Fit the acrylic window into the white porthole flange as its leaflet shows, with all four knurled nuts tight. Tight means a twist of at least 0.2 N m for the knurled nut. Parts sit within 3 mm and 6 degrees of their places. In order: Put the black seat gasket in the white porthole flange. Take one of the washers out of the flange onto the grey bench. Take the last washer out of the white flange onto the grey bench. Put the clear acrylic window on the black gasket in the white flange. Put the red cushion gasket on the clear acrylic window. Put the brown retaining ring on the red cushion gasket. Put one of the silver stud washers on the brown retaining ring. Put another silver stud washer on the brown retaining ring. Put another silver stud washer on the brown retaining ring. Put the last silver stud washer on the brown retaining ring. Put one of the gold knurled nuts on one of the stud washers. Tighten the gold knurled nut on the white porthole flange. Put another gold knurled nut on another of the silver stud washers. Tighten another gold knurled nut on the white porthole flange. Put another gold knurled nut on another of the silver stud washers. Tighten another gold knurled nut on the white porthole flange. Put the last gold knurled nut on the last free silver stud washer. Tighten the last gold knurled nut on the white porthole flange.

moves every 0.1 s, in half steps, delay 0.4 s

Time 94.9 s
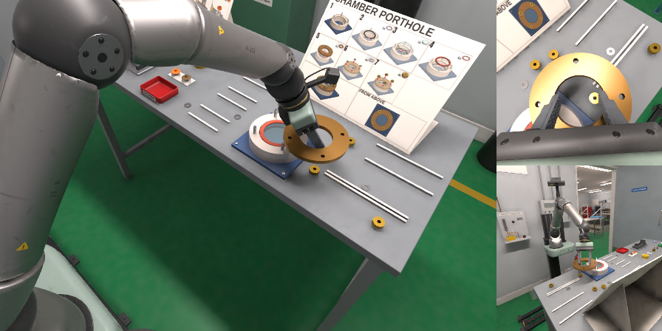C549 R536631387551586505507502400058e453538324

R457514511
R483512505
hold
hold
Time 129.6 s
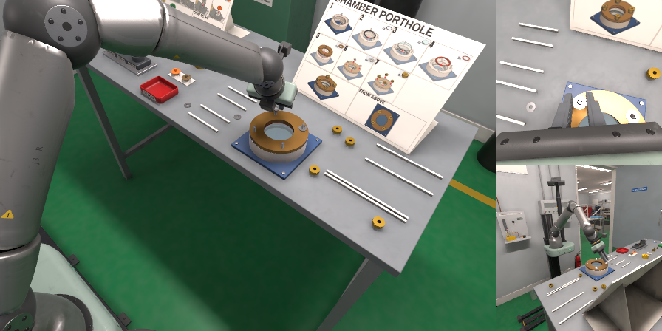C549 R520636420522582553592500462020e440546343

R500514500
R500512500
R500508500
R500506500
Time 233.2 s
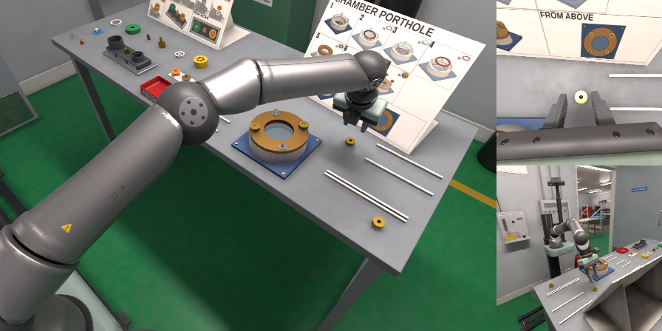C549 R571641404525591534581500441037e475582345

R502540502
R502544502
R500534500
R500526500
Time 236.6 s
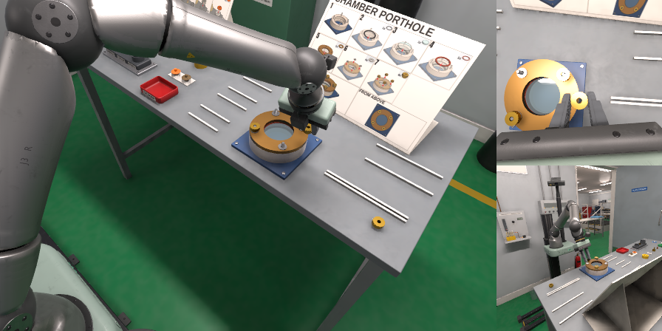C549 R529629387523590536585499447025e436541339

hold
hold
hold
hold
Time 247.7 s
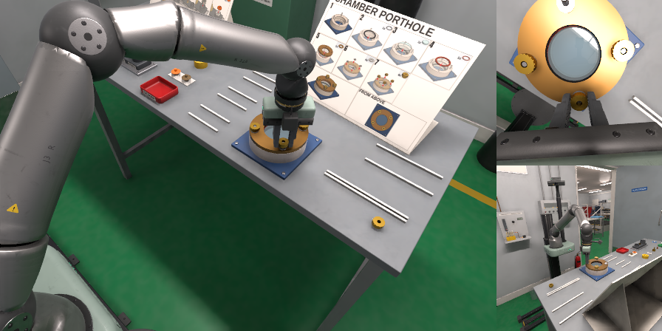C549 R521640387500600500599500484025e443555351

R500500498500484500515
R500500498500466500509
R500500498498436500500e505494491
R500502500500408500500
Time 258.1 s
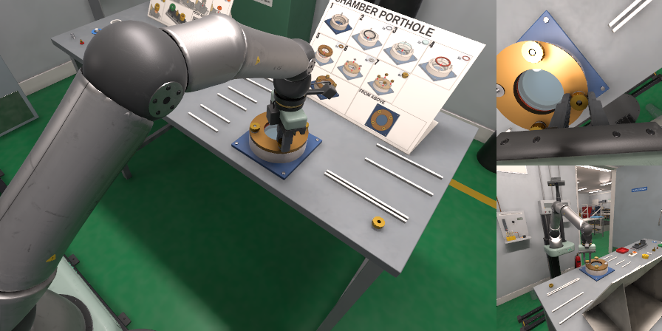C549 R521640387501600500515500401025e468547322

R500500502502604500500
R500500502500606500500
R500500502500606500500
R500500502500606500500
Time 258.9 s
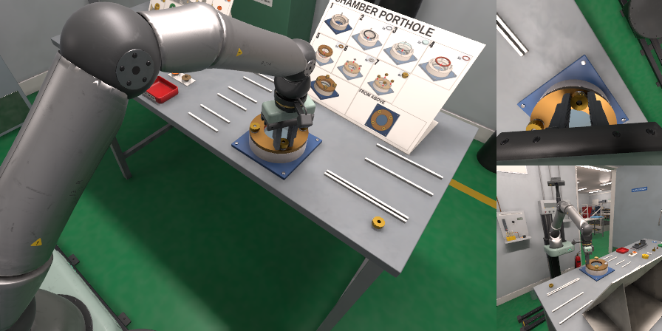C549 R521641387500600500401500488025e459547331

R502500502500606500500
R502500502502606500500
R502500502502606498500
R502500502500606498500
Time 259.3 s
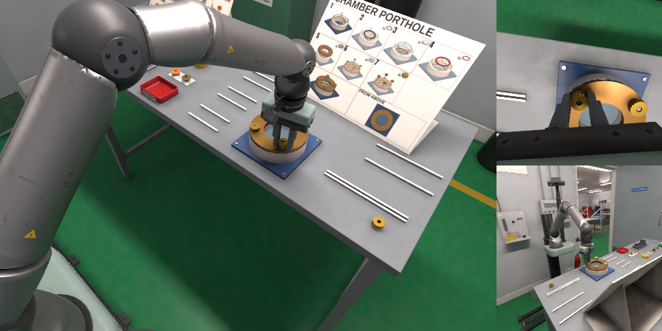C549 R521641387500600500422500563025e455547336

R502500500500604500500
R502500500500606500500
R502500500500606500500e478514526
R502500500500606500500
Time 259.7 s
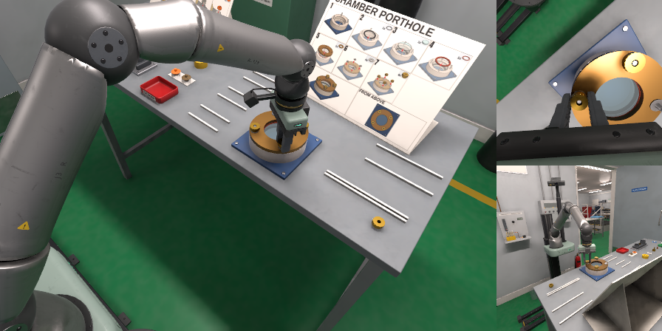C549 R521641387500600500492500600025e451549340

R502500500500606498500
R502500500500606498500
R502500500500604500500
R502500500500604500500
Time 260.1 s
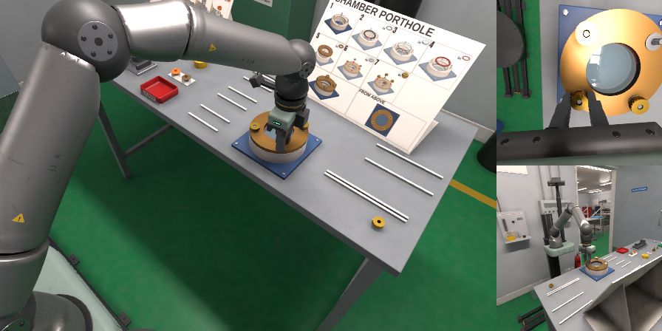C549 R521641387500600500567500574025e447552345

R500500500500598500500
R500500500500562500500
hold
hold
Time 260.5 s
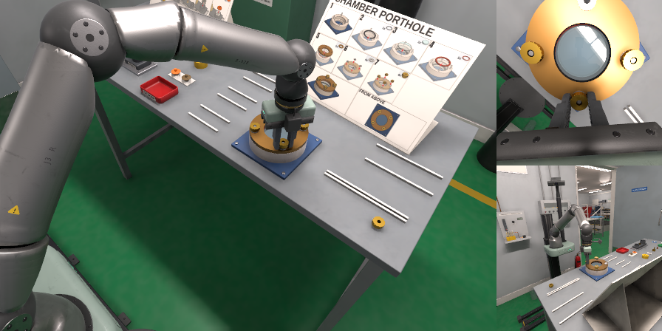C549 R521641387500600500600500503025e443555350

hold
R500500500500486500515
R500500500500468500509
R502500500500438500500e505494493
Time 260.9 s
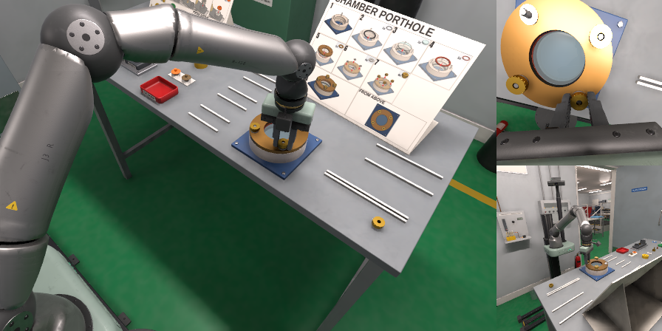C549 R521641387500600500594500467025e442556351

R500500500500408500500
R500500500500396500500
R500500500500396500500
R500500500500394500500
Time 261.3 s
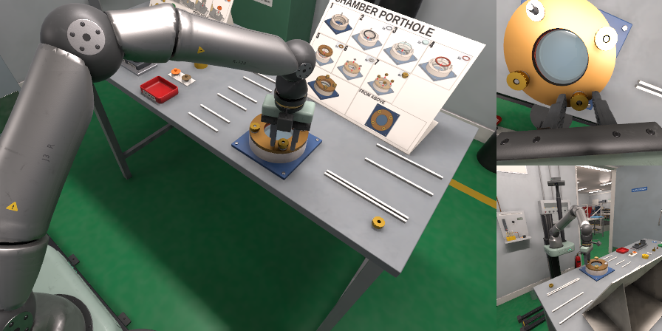C549 R522641387500600500599500484034e443555350

R500500500500394500500
R500500500500394500500
R500500500500394500500
R500500500500396500500
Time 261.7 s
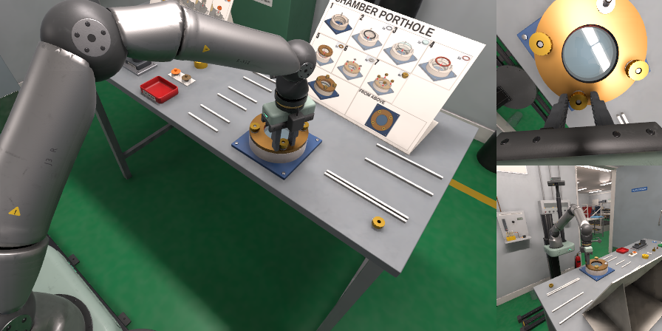C549 R522641387500600500581500558034e447552346

R500500500500396500500
R500500500500394500500
R500500500500394500500
R500500500500394500500e513496484
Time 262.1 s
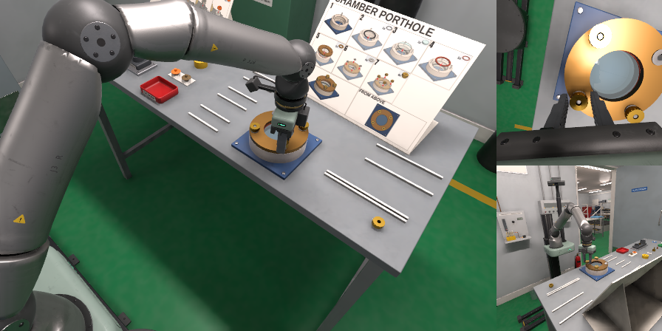C549 R522641387500600500514500599034e451549340

R500500500500394498500
R500500500500394498500
R500498498498396500500
R500500500498396500500
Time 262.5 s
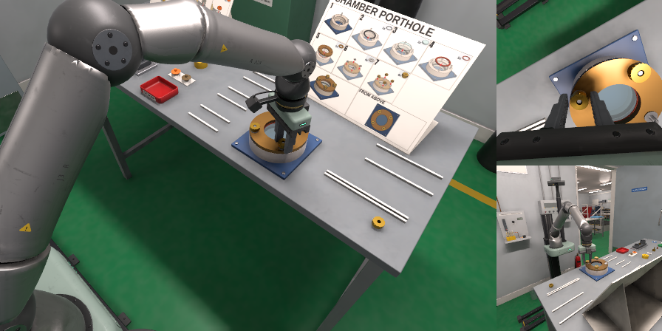C549 R522641387500600500438500578034e455547336

R500500500500394500500
R500500500500394500500
R500500500500396500500
R500500500500394500500
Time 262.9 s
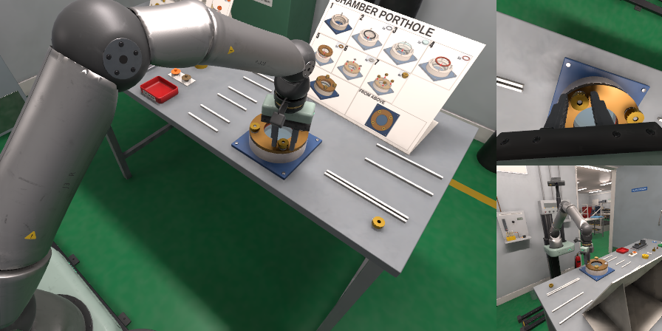C549 R522641387500600500400500510034e459547332

R500500500500394500500
R500500500500396500500
R500500500500396500500
R500500500500394500500
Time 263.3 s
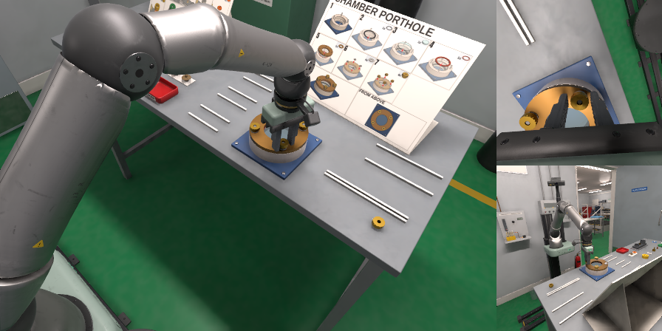C549 R522641387500600500424500435034e464546327

R500500500500402500500e514504487
R500500500500440500500
R500500500500480500500
hold
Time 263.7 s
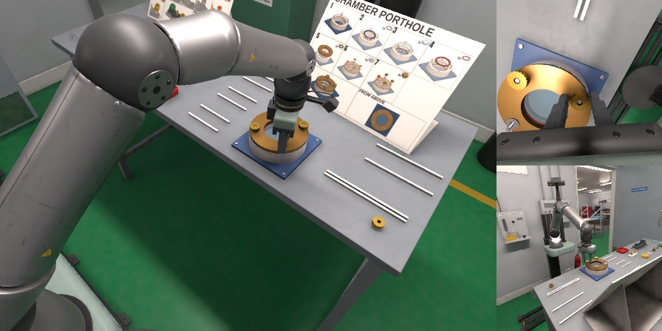C549 R522641387500600500495500400034e468547322

R500500500500500500500
R498500500500502500478
R498500500500514500500
R500500500500532500500
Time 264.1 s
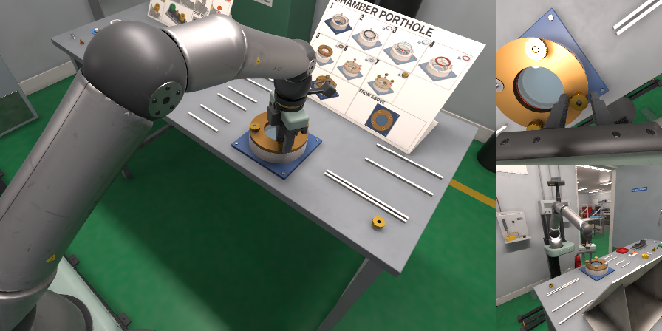C549 R522641387500600500532500405034e469547321

R500500500500562500500
R500500500500590500500
R500500500500604500500
R500500500500606500500
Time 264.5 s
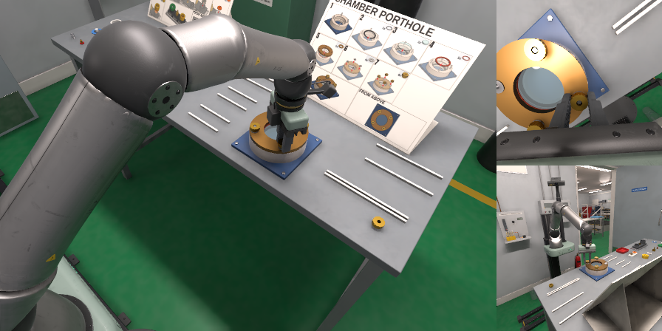C549 R522641387500600500520500402024e468547322

R500500502500606500500
R500502502500606500500
R500502502500604500500
R500502502500606500500
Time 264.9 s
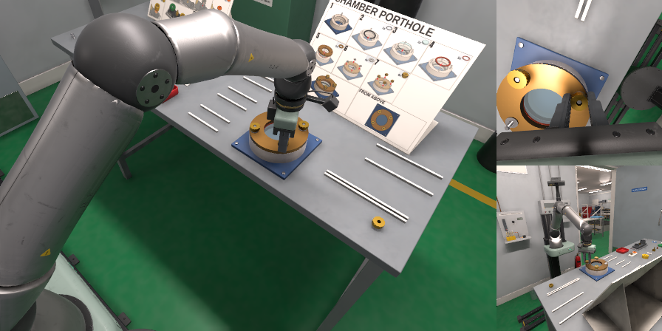C549 R522641387500600500458500409024e465546326

R500502502500606500500
R500502502500604500500
R500502502500604500500
R500502502500606500500e476504526
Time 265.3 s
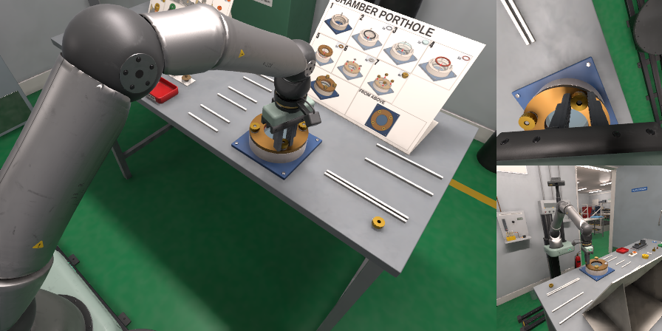C549 R521641386500600500405500468024e460546330

R502502502500606500500
R502502502500606500500
R502502502500606498500
R502502502500606498500
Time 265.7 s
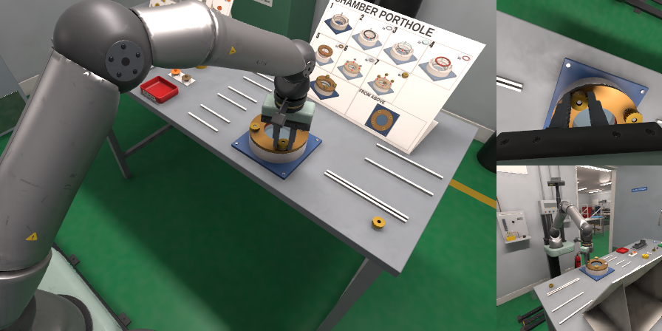C549 R521641386500600500416500555024e456547335

R502502502500604498500
R502502502500604500500
R502502502500606500500
R502502500500606498500
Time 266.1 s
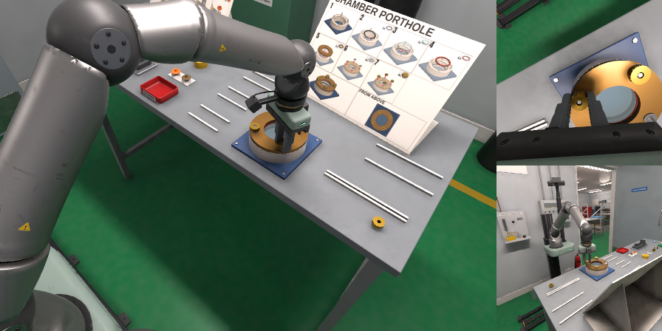C549 R521641387500600500473500596024e452549340

R502502500500606498500e478516524
R502502500500606500500
R502502500500606500500
R502502500500606498500
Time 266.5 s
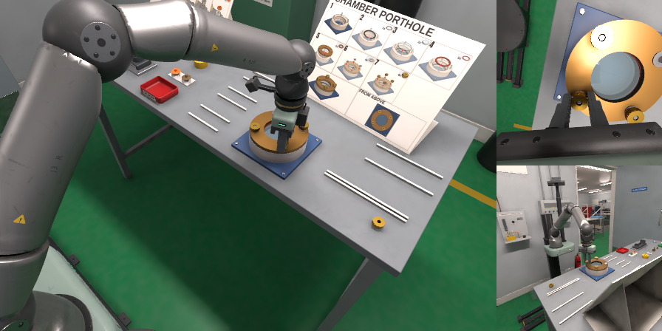C549 R521641387500600500550500586024e448551344

R502502500500606498500
R502502500500598500500
R502502500500560500500
hold
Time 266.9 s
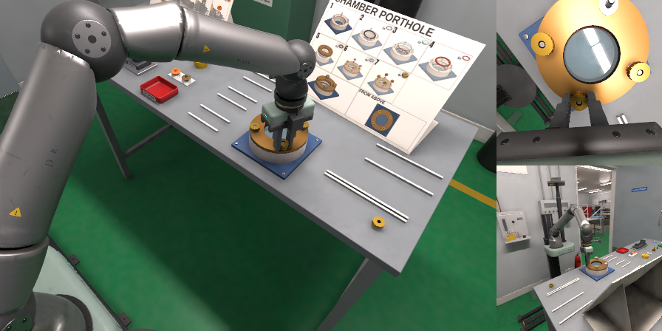C549 R521641387500600500597500523024e444554349

hold
R500502500500500498500
hold
R500502500500500500500
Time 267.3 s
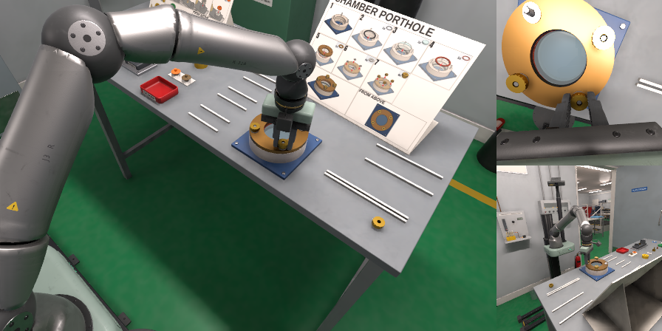C549 R522641387500600500594500467024e442557351

R500502500500498500514
R500502500500486500510
R500502500500470500500e502498500
R502498498500438500500
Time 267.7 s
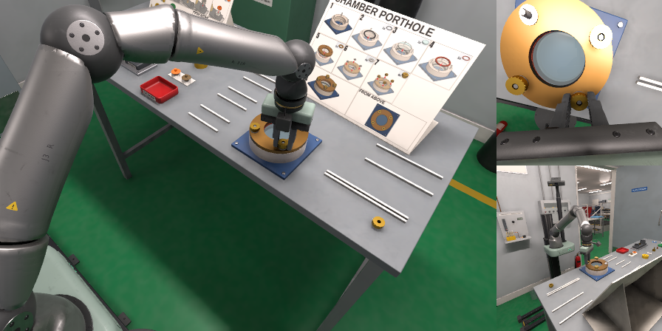C549 R522641387500600500594500467024e442556351

R500500500500408500500
R500500500500396500500
R500500500500396500500
R500498500500396500500
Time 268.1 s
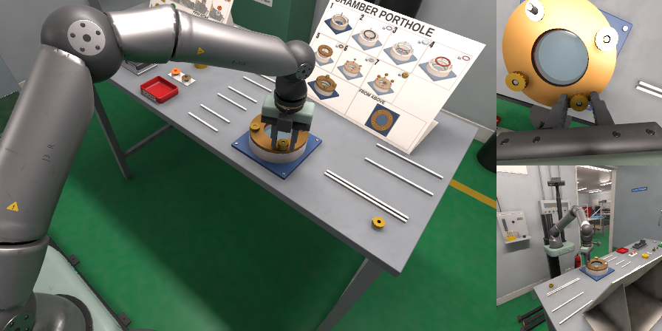C549 R522641387500600500600500492034e443555350

R500500500500394500500
R500500500498394500500
R500500500498394500500e513492484
R500498502500396500500
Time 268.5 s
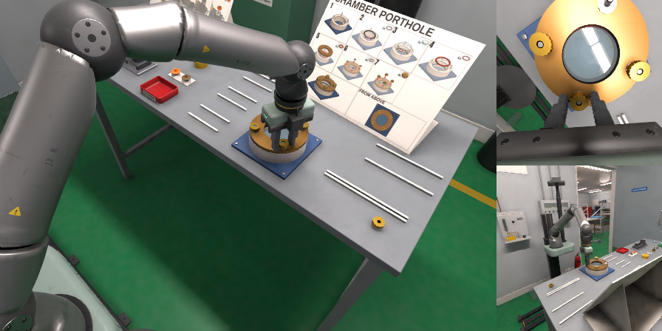C549 R522641387500600500581500558034e447552345

R500500500500396500500
R500500498500394500500
R498500500500394500500
R500498502500394500500
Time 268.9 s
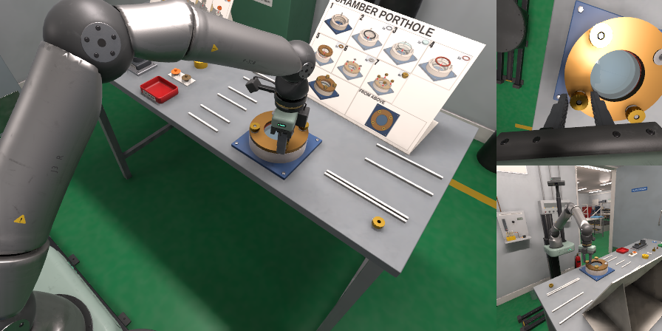C549 R522641387500600500504500600034e451549341

R500500500500394500500
R500502500500396500500
R500500500498396500500
R500500500498394500500
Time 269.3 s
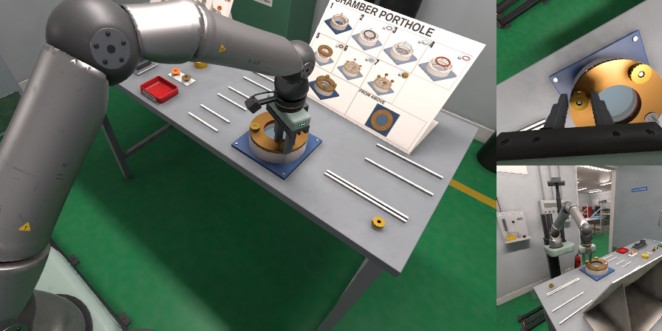C549 R521641387501600500438500578034e455547336

R500500500500394500500e515498483
R500500500500396500500
R500500500500394500500
R500500500500394500500
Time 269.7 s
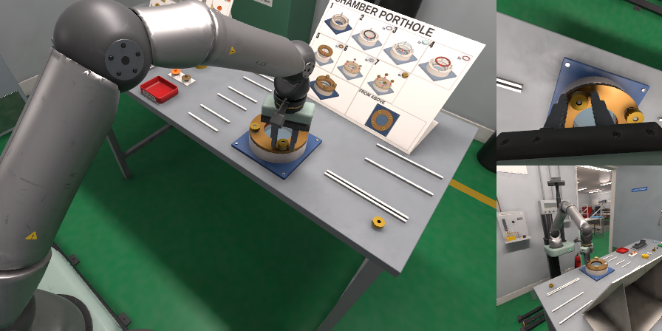C549 R522641387500600500400500510034e460547331

R500500500500396500500
R500500500500394500500
R500500500500394500500
R500500500500396500500
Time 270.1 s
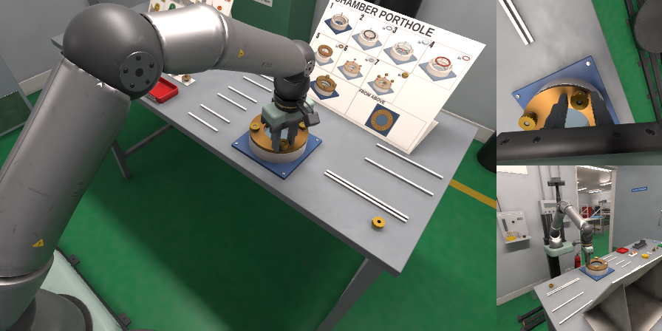C549 R522641387500600500425500434034e464546327

R500500500500404500500
R500500500500440500500
R500500500500478500500
hold
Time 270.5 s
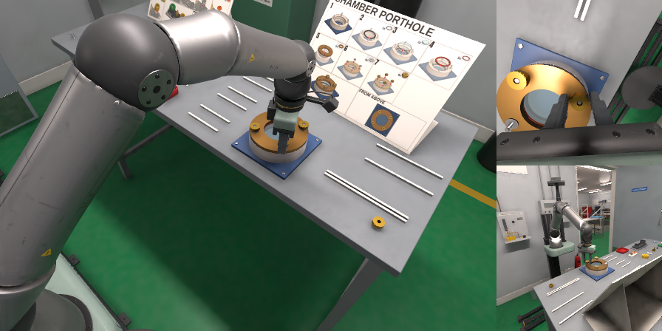C549 R521641387500600500495500400034e468547322

hold
R500500500500516500478
R500500500500534500500
R500500500500562500500
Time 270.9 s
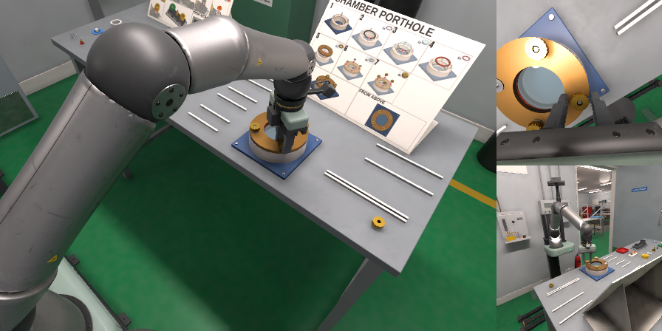C549 R522641387500600500532500405034e470548321

R500500500500588500500
R500500500500600500500e475496522
R500502500500602500500
R500502502500600500500
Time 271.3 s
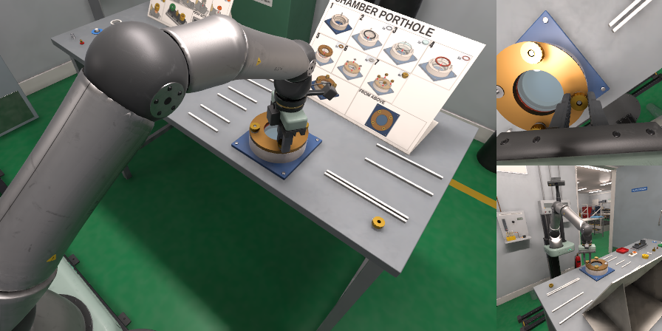C549 R522641387500600500514500401024e468547322

R500502502500600500500
R500502502500602500500
R500502502500602500500
R500502502500602500500
